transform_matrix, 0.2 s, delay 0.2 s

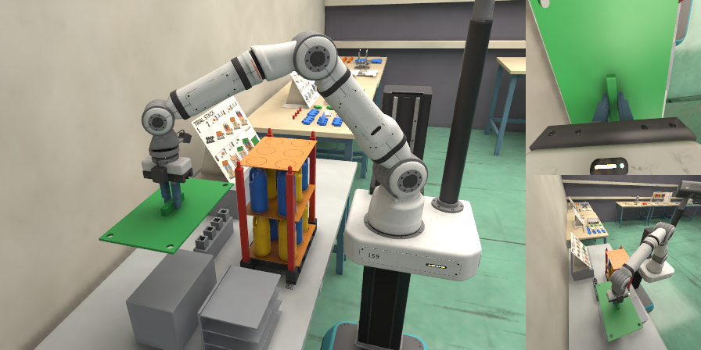R 338 -532 386, 0 0 -100, 0 100 0, 15. Base. Camera 1071 -20 868, -85 -31 -43, -32 95 -5
matrix: -1.000 -0.001 0.001 0.338 -0.001 1.000 -0.004 -0.532 -0.001 -0.004 -1.000 0.386; gripper: 0.015
base: 0.000 0.000 0.000

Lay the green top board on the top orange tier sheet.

matrix: -1.000 0.000 0.001 0.320 0.000 1.000 -0.003 -0.515 -0.001 -0.003 -1.000 0.446; gripper: 0.000
